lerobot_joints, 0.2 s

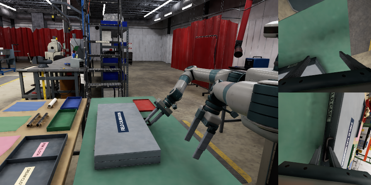R joints 102 85 -127 135 -153 51 -15, 542 -431 49, 70 1 -71, 71 0 70, 29. L joints 101 24 -96 137 -105 86 -77, 470 41 140, 36 -7 -93, 20 98 1, 128. Torso joints 657. Base. Camera 819 675 537, -18 -95 -24, -98 18 2
{"right_j1.pos": 102.4, "right_j2.pos": 84.6, "right_j3.pos": -126.7, "right_j4.pos": 134.8, "right_j5.pos": -152.6, "right_j6.pos": 51.0, "right_j7.pos": -14.6, "right_grip.pos": 23, "left_j1.pos": 101.2, "left_j2.pos": 23.6, "left_j3.pos": -96.0, "left_j4.pos": 136.9, "left_j5.pos": -105.5, "left_j6.pos": 86.4, "left_j7.pos": -77.0, "left_grip.pos": 100, "t1.pos": 657.5, "forward.pos": 0.0, "left.pos": 0.0, "turn_left.pos": 0.0}

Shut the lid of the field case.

{"right_j1.pos": 102.6, "right_j2.pos": 84.5, "right_j3.pos": -126.5, "right_j4.pos": 134.9, "right_j5.pos": -152.2, "right_j6.pos": 51.3, "right_j7.pos": -14.5, "right_grip.pos": 23, "left_j1.pos": 101.2, "left_j2.pos": 23.7, "left_j3.pos": -96.0, "left_j4.pos": 136.9, "left_j5.pos": -105.5, "left_j6.pos": 86.4, "left_j7.pos": -77.0, "left_grip.pos": 100, "t1.pos": 657.6, "forward.pos": 0.1, "left.pos": -0.1, "turn_left.pos": 0.0}
